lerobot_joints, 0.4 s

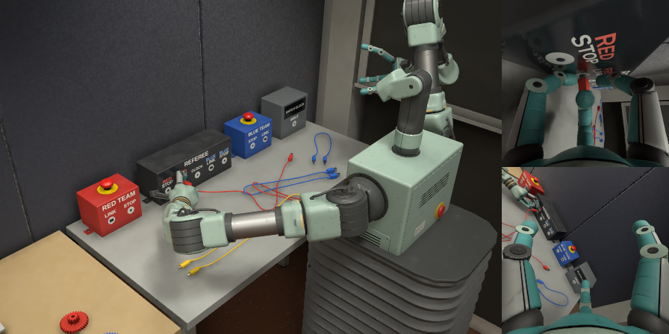R joints 161 4 106 142 26 140 38, 347 -310 386, 82 56 -7, 55 -75 36, 142, tips 0 -82 147, 71 41 147, -71 41 147. L joints 79 48 -110 83 -114 -24 45, 672 169 48, 67 -72 -17, 32 8 95, 31, tips 0 26 139, 21 -10 144, 18 10 95. Torso joints 279. Base. Camera -476 1109 1027, 58 -63 -53, -73 -68 1
{"right_j1.pos": 161.2, "right_j2.pos": 4.0, "right_j3.pos": 106.2, "right_j4.pos": 142.0, "right_j5.pos": 26.1, "right_j6.pos": 140.4, "right_j7.pos": 38.1, "right_grip.pos": 100, "right_thumb_x.pos": 0.0, "right_thumb_y.pos": -81.8, "right_thumb_z.pos": 146.7, "right_index_x.pos": 70.7, "right_index_y.pos": 40.8, "right_index_z.pos": 146.7, "right_middle_x.pos": -70.7, "right_middle_y.pos": 40.8, "right_middle_z.pos": 146.7, "left_j1.pos": 79.5, "left_j2.pos": 47.5, "left_j3.pos": -110.1, "left_j4.pos": 83.5, "left_j5.pos": -113.7, "left_j6.pos": -24.0, "left_j7.pos": 44.6, "left_grip.pos": 22, "left_thumb_x.pos": 0.0, "left_thumb_y.pos": 26.1, "left_thumb_z.pos": 138.9, "left_index_x.pos": 21.1, "left_index_y.pos": -10.2, "left_index_z.pos": 143.5, "left_middle_x.pos": 17.9, "left_middle_y.pos": 9.9, "left_middle_z.pos": 95.4, "t1.pos": 278.6, "forward.pos": 0.0, "left.pos": 0.0, "turn_left.pos": 0.0}

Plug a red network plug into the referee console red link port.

{"right_j1.pos": 161.0, "right_j2.pos": 3.9, "right_j3.pos": 106.4, "right_j4.pos": 142.0, "right_j5.pos": 26.3, "right_j6.pos": 140.5, "right_j7.pos": 38.1, "right_grip.pos": 100, "right_thumb_x.pos": 0.0, "right_thumb_y.pos": -81.8, "right_thumb_z.pos": 146.7, "right_index_x.pos": 70.7, "right_index_y.pos": 40.8, "right_index_z.pos": 146.8, "right_middle_x.pos": -70.7, "right_middle_y.pos": 40.8, "right_middle_z.pos": 146.8, "left_j1.pos": 79.5, "left_j2.pos": 47.4, "left_j3.pos": -110.2, "left_j4.pos": 83.2, "left_j5.pos": -113.7, "left_j6.pos": -24.1, "left_j7.pos": 44.9, "left_grip.pos": 36, "left_thumb_x.pos": 0.0, "left_thumb_y.pos": 30.9, "left_thumb_z.pos": 140.5, "left_index_x.pos": 42.0, "left_index_y.pos": -29.0, "left_index_z.pos": 148.2, "left_middle_x.pos": 17.9, "left_middle_y.pos": 10.3, "left_middle_z.pos": 96.0, "t1.pos": 278.6, "forward.pos": -0.2, "left.pos": 0.0, "turn_left.pos": 0.0}
